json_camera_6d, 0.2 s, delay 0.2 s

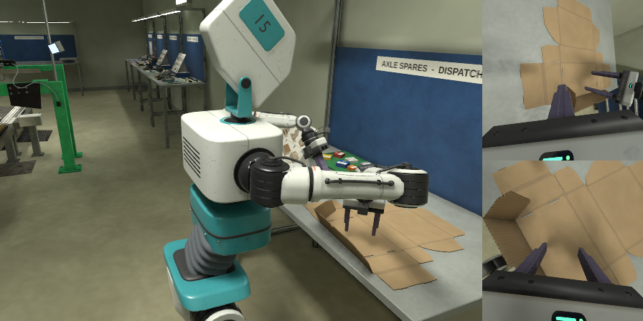R 424 244 1272, 13 77 62, 94 11 -33, 80. L 354 81 1446, 37 92 -16, 31 -28 -91, 0. Base. Camera 700, 0 -94 -34
{"right": {"position": [0.424, 0.244, 1.272], "rotation": [0.321, -0.627, 0.709, 0.939, 0.112, -0.326], "gripper": 0.080}, "left": {"position": [0.354, 0.081, 1.446], "rotation": [0.878, -0.286, 0.384, 0.307, -0.279, -0.910], "gripper": 0.000}, "base": [0.000, 0.000, 0.000]}

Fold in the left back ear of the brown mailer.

{"right": {"position": [0.405, 0.241, 1.277], "rotation": [-0.227, -0.629, 0.743, 0.970, -0.081, 0.228], "gripper": 0.080}, "left": {"position": [0.354, 0.081, 1.447], "rotation": [0.877, -0.286, 0.387, 0.308, -0.283, -0.908], "gripper": 0.000}, "base": [0.000, 0.000, 0.000]}
